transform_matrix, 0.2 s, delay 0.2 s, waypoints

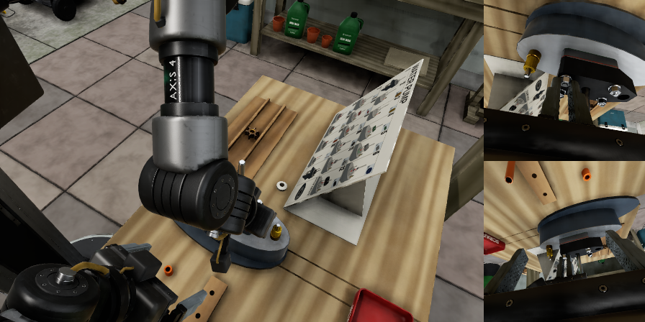R 466 -8 992, 17 56 -81, -96 29 0, 110. L 544 160 947, 9 46 -88, -98 18 0, 12. Base. Camera 602 -128 1468, -18 61 -77, 94 34 5
right matrix: -0.236 -0.956 0.174 0.466 -0.773 0.293 0.563 -0.008 -0.589 -0.001 -0.808 0.992; gripper: 0.110
left matrix: -0.157 -0.984 0.087 0.544 -0.870 0.179 0.459 0.160 -0.467 -0.004 -0.884 0.947; gripper: 0.012
base: 0.000 0.000 0.000

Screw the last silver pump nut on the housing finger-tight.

right matrix: -0.233 -0.957 0.175 0.465 -0.774 0.292 0.562 -0.007 -0.588 -0.004 -0.809 0.992
left matrix: -0.114 -0.991 0.063 0.543 -0.876 0.131 0.464 0.162 -0.468 -0.003 -0.884 0.947; gripper: 0.022
